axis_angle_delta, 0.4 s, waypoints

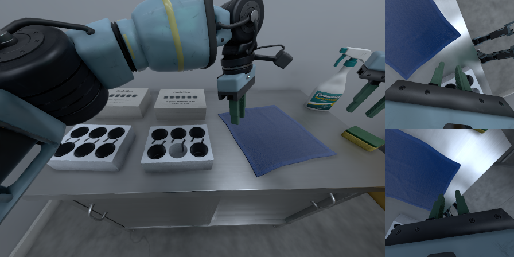R 467 -441 194, -2 0 -100, -62 -79 1, 27. L 485 -135 162, -17 -21 -96, -78 63 0, 27. Camera 207 -2 385, 72 -2 -69, -2 -100 0

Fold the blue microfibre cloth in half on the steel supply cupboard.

right position: 6.8 -1.3 -3.5; rotation: 0.02 0.00 -1.00 17.5
left position: 3.2 -2.4 -2.5; rotation: -0.26 0.12 0.96 25.0
